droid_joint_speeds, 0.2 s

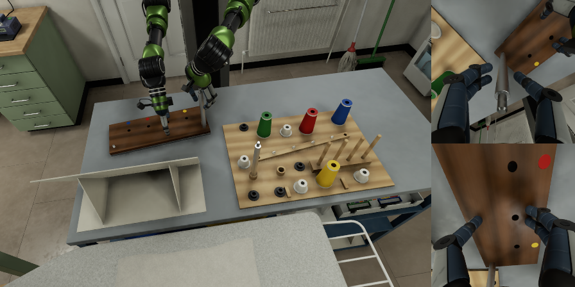R joints 11 -5 88 10 -44 164, 485 -284 38, 0 0 -100, -100 -1 0, 73, tips 0 -45 145, 12 45 146, -12 46 146. L joints -32 35 55 38 -100 77, 526 -135 167, 0 1 -100, -75 -67 0, 36, tips 0 27 145, 12 -26 147, -12 -27 146. Torso joints 838. Base. Camera 1207 -209 813, -59 10 -80, 21 98 -4

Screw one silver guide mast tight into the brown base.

[0.00, 0.00, 0.00, 0.00, 0.00, 0.00, 0.42, 0.000, 0.000, 0.000, 0.000, 0.000, 0.000, 0.000, 0.000, 0.000, -0.03, -0.43, 0.69, -0.12, 0.96, 1.54, 0.71, 0.000, 0.000, 0.000, 0.000, 0.000, 0.000, 0.000, 0.000, 0.000, 0.000, 0.000, 0.000, 0.00]
